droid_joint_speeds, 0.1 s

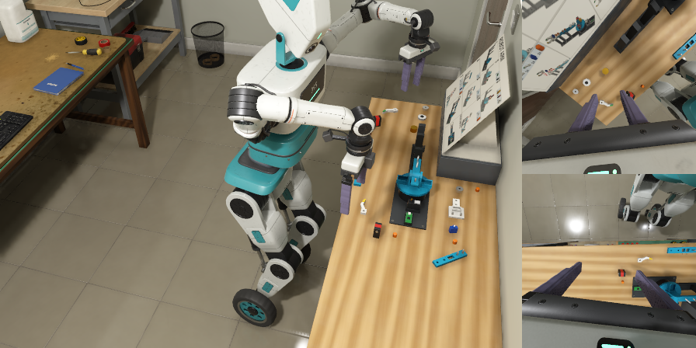R joints -19 139 25 113 -47 72 -145, 391 -283 1063, 0 0 -100, 0 100 0, 128. L joints 124 75 -106 110 -76 103 7, 385 383 1042, 0 0 -100, -47 -88 0, 53. Torso joints 355. Base. Camera 673 -1340 2110, -36 65 -67, 89 45 -4

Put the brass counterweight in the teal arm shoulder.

[-0.01, 0.01, 0.00, -0.01, 0.00, 0.00, 0.00, 0.00, -0.15, -0.05, -0.02, -0.02, -0.07, -0.15, -0.43, 0.66, 0.000, 0.000, 0.000, 0.00]
